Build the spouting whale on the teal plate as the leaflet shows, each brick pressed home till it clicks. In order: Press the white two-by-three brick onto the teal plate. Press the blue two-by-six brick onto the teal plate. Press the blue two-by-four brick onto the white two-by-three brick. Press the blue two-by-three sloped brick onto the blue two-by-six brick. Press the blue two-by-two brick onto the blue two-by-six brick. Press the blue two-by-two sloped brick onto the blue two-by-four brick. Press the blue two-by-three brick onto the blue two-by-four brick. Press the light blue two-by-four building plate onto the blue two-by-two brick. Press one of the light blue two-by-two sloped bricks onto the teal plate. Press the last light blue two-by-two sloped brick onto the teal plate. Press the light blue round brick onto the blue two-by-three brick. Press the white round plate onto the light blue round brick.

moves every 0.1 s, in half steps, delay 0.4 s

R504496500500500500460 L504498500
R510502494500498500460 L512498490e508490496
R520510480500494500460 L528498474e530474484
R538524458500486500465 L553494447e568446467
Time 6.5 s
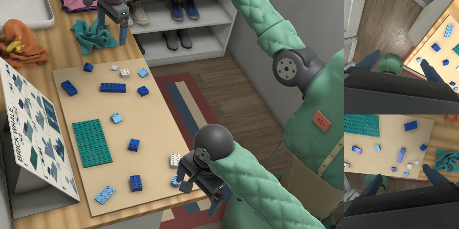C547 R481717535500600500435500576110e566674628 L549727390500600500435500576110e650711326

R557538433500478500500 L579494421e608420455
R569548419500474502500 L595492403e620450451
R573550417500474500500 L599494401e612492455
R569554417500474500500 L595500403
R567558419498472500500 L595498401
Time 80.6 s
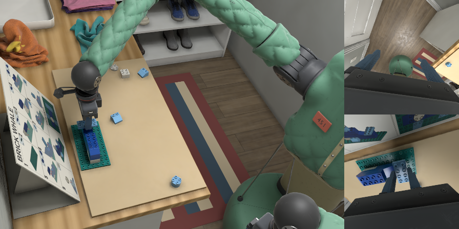C547 R468768478500600500467500594031e533668578 L587727350500600500435500576110e703700307

R506500498500500500500
R508498502
R506498506
R500498506
R494500502
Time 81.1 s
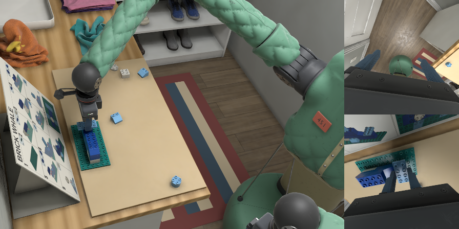C547 R468769477500600500468500595031e532668578 L587727350501600500435500576110e703700307

R498500498
R506502494
R508510496
R504518500
R504516502
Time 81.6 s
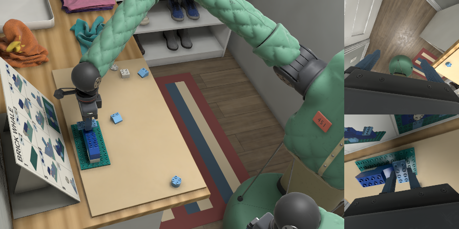C547 R467770478500600500468500595031e532668578 L587727350501600500435500576110e702700307

R504514502
hold
hold
R504506502
R504500502500500500515
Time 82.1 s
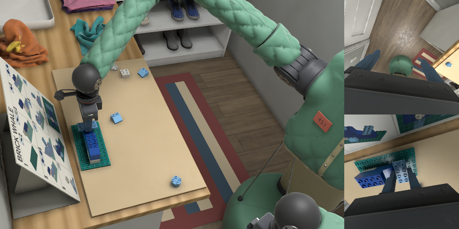C547 R468770477500600501468500595031e532668577 L588727350500600500435500576110e702700307

R504498502500500500513
hold
hold
R504488502500500500506
R504470506
R508454514500498500500
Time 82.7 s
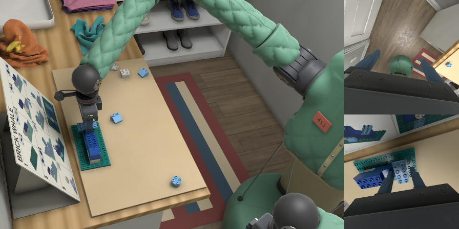C547 R468771478500600501468500595044e532668578 L587727350501600500435500576110e702701307

R522464542500494500500
R537484572500490500500
R547494592500486500500
R551496595500484500500
R549498587500486500500
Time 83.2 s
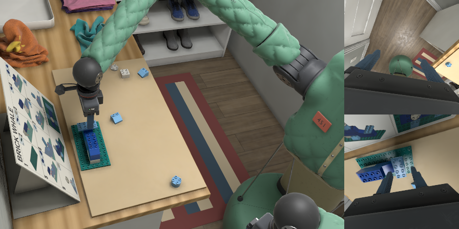C547 R470764482500600501466500594050e535668584 L587727350500600500435500576110e702700307

R543498572502490500500
R539496564502490500500
R533496556502492500500
R522496542502494500500
R516496532502496500500e508546524
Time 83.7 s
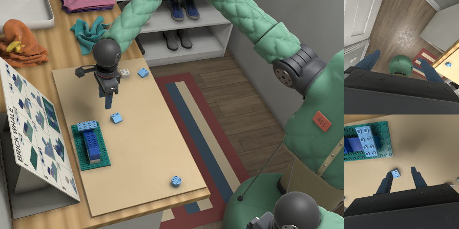C547 R482764504500600500454500589050e546683612 L588727350500600500435500576110e703701307

R514496528502496498500e504562522
R516496530e502596522
R516496528500496500500e500620514
R516498526500496500500e502616506
R516498526502496500500e504600500
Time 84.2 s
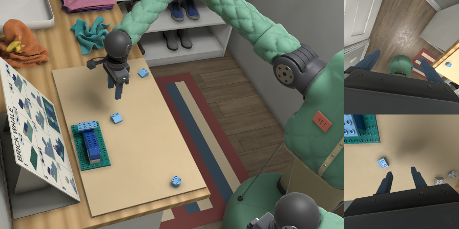C547 R487764515500600500449500586050e551704625 L588727350500600500435500576110e703701307

R516498524e504566496
R518498528502496500500e512558504
R522494540500494500500e520566504
R529498550500492500500
R531498556502492500500
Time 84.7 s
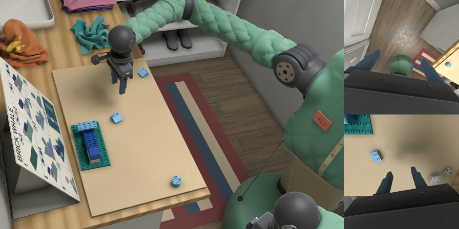C547 R491764521500600500446500584050e553741627 L587727350501600500435500576110e703701307

R529498554502492500500e534538518
R528496552502492500500e538502534
R533496552502492500500e540488538
R533494552500492500500e542488538
R531496554500492500500e544492536
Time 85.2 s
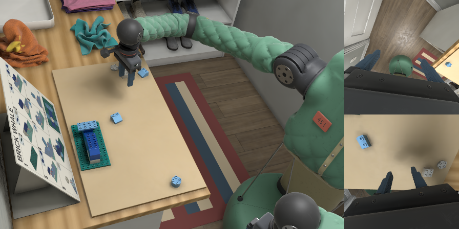C547 R497764534500600500441500581050e562762629 L587727350501600500435500576110e703701307

R533504560502490500500e552494539
R537512568502488500500e564502541
R539518570500488500500e570508539
R533524560500492500500e564494537
R522530544502494500500e548488530
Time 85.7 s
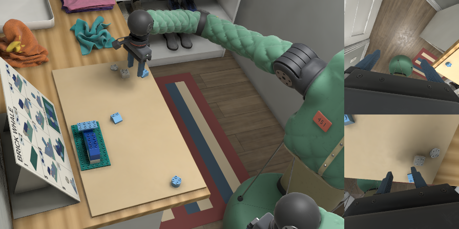C547 R505764549499600500435500576050e576763639 L587727350500600500435500576110e702701307

R512518522
R504506508
hold
hold
R504514496500506500500
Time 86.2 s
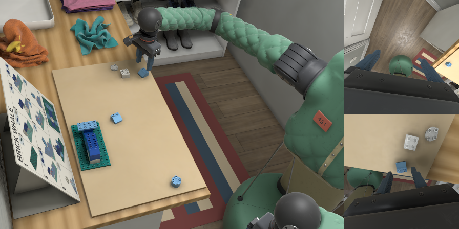C547 R512771562499600500429499570050e592764647 L588727350500600500435500576110e703701307

R504532492500510500500
R500534496500508500500
R500528500
R502516500
R504506500
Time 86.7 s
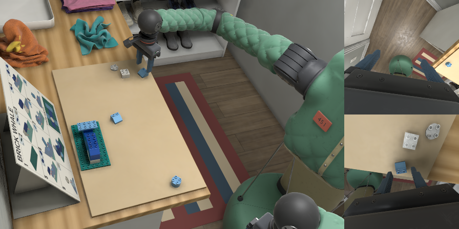C547 R512775562500600501432499573050e593765647 L587727350501600500435500576110e702701307

hold
hold
R502496500500500500460
R502496500500500500460
R502496500500500500460
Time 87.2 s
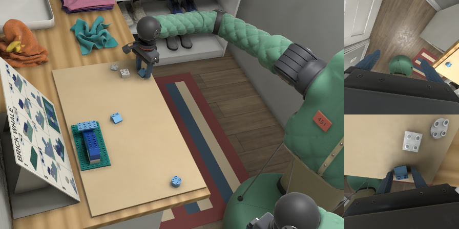C547 R512780562500600501433499574050e594766648 L587727350501600500435500576110e702701307

R502496498500500500467
R502492498
R502470500
R504450502e480484496
R504458500e482482498
hold
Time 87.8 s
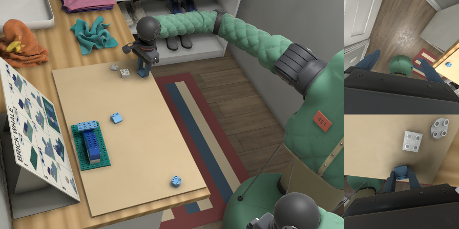C547 R512780561500600501433500574030e594766648 L587727350501600500435500576110e702701307

hold
hold
hold
hold
R498470490e478474498
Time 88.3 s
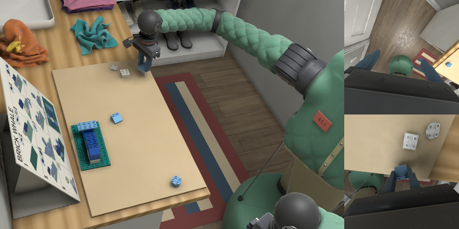C547 R512773561500600501433500574030e592764647 L587727350501600500435500576110e702701307

R492446474500502500500e456450494
R479432446500506500500e428430485
R469436420500510500500
R461456402500512500500
R455480394498512500500
R455494392498512502500
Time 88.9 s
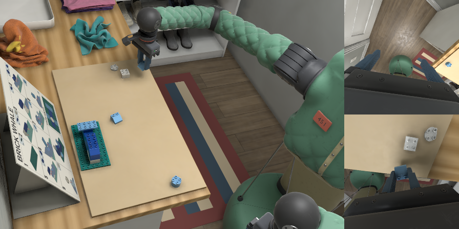C547 R510766558500600500434500575030e584756646 L588727350500600500435500576110e702701307

R457496394498512502500
R457494392498512502500
R455496388498512500500
R455498386498512500500
R455500386498512502500
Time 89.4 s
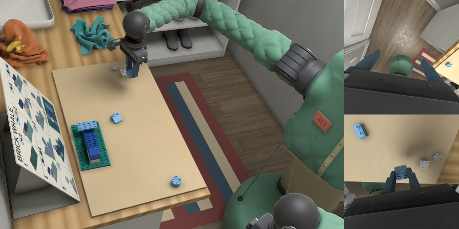C547 R498759531500600501443500582030e560732634 L587727350501600500435500576110e702701307

R453500388498512502500e429410397
R453498390500512502500e433416387
R455498390498512502500e441410379
R455494390498512502500
R457494392498512502500
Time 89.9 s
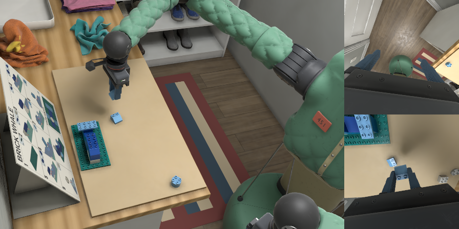C547 R485759500501600501452500588030e540704611 L587727350501600500435500576110e702701307

R461498394498510502500
R463496400498510502500e467444372
R467498416498510500500e475452384
R479516448e485464414
R492542480500502502500e489486444
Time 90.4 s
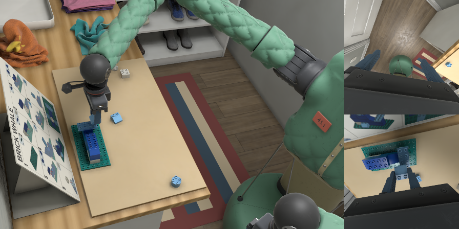C547 R472759471501600501463500593030e527685581 L587727350501600500435500576110e703701307

R498558496
R500568500
R502554502e488516472
R506530502e492504474
R506508500e494500478
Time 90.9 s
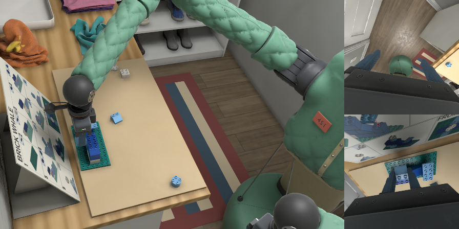C547 R466766455500600501468500595030e524677564 L588727350501600500435500576110e702700307

Re494502480
hold
hold
R506500500
R512502500
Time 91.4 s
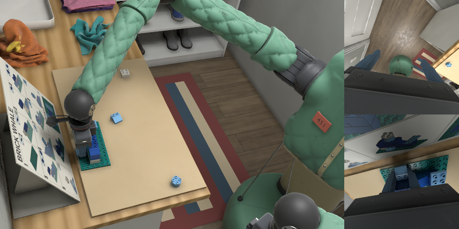C547 R466776456500600500468500595030e523678562 L588727350500600500435500576110e703700307

R508504502
R504504504
R504502500
R504498496
R504500498
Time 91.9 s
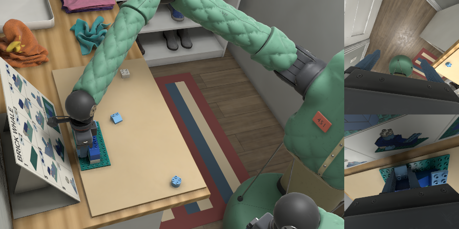C547 R467777456500600500468500595030e523678562 L587727350501600500435500576110e703700307

R502504504
R502512504
R502520502
R502518502
hold
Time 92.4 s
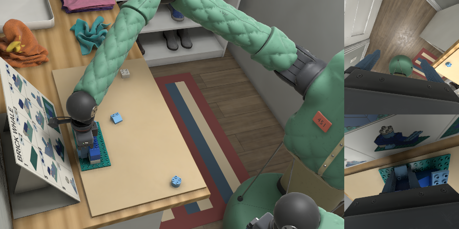C547 R467778456500600500468500595030e523678562 L587727350501600500435500576110e702700307

hold
R502508502
R502502504500500500514
R502500504
hold
